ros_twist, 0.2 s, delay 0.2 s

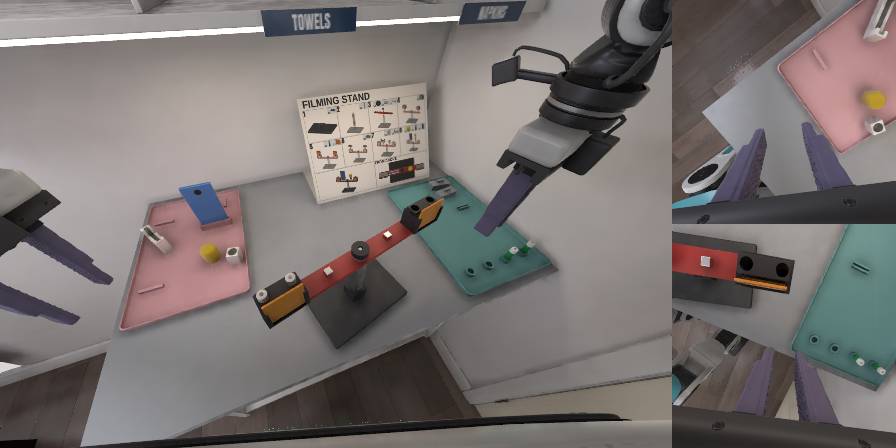R 381 -269 1085, 0 1 -100, 53 -85 0, 25. L 300 340 1057, 0 0 -100, 98 -19 0, 45. Base. Head -3 48. Camera 149 -4 1353, 67 -3 -74, -5 -100 0

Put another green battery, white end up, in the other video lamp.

right_twist: {linear: {x: 0.051, y: -0.163, z: -0.064}, angular: {x: 0.00, y: 0.00, z: 0.00}}
right_gripper: {position: 0.025}
left_twist: {linear: {x: 0.000, y: 0.000, z: 0.000}, angular: {x: 0.00, y: 0.00, z: 0.00}}
left_gripper: {position: 0.045}
cmd_vel: {linear: {x: 0.000, y: 0.000}, angular: {z: 0.00}}
head: {pan: 0.00, tilt: 0.00}
